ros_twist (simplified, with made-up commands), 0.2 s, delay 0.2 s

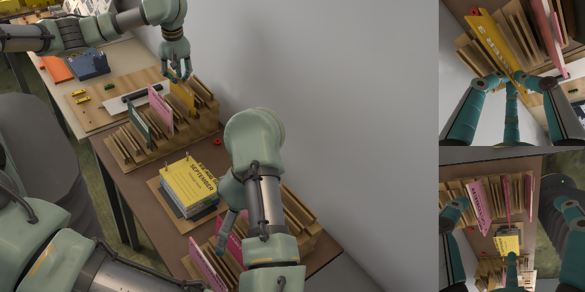R 418 -277 255, 0 0 -100, -81 59 0, 137, tips 0 -77 147, 66 38 146, -67 38 147. L 599 257 193, 9 0 -100, -100 2 -9, 4, tips 0 12 147, 8 -5 148, -8 -5 148. Base. Camera 137 -542 870, 43 53 -73, 81 -58 5

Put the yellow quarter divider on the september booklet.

right_twist: {linear: {x: 0.002, y: 0.025, z: 0.006}, angular: {x: 0.03, y: -0.09, z: 0.11}}
right_gripper: {position: 0.138}
right_thumb: {thumb_x: 0.000, thumb_y: 0.000, thumb_z: 0.000}
right_index: {index_x: 0.000, index_y: 0.000, index_z: 0.000}
right_middle: {middle_x: 0.000, middle_y: 0.000, middle_z: 0.000}
left_twist: {linear: {x: 0.002, y: 0.000, z: 0.033}, angular: {x: -0.04, y: 0.01, z: 0.00}}
left_gripper: {position: 0.024}
left_thumb: {thumb_x: 0.000, thumb_y: -0.074, thumb_z: -0.055}
left_index: {index_x: -0.091, index_y: 0.054, index_z: -0.091}
left_middle: {middle_x: 0.089, middle_y: 0.054, middle_z: -0.091}
cmd_vel: {linear: {x: 0.000, y: 0.000}, angular: {z: 0.00}}
